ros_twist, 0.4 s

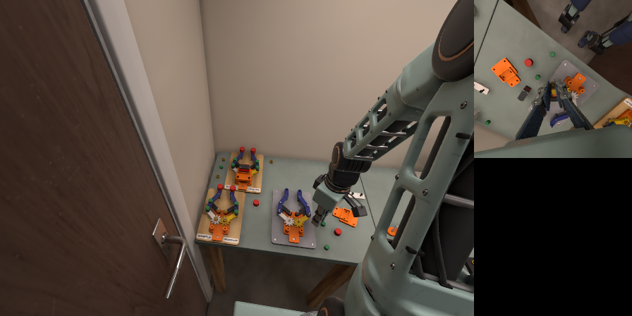R 385 -58 886, 0 0 -100, -77 64 0, 12. Base. Camera -1 146 1537, 68 10 -73, 14 -99 0

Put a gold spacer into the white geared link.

twist: {linear: {x: 0.012, y: 0.084, z: 0.001}, angular: {x: 0.00, y: 0.00, z: 0.68}}
gripper: {position: 0.008}
cmd_vel: {linear: {x: 0.000, y: 0.000}, angular: {z: 0.000}}
